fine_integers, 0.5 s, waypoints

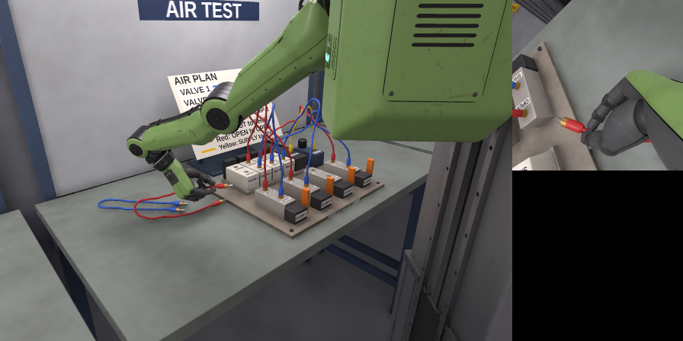R 372 -461 924, -65 -61 -45, -22 72 -66, 0, tips 23 39 124, 22 57 125, 6 32 89, -10 39 106. Base. Camera 198 434 1361, 4 -92 -39, -100 -5 0
37230,-46138,92410,-829,-21834,9629,0,2274,3893,12416,2152,5693,12538,568,3196,8884,-1019,3916,10608,0,0,0

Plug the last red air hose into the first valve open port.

37056,-47098,93038,-3787,-21062,11032,47,2029,4484,12231,2019,4965,12268,557,3320,9134,-967,3689,10365,2,0,-3
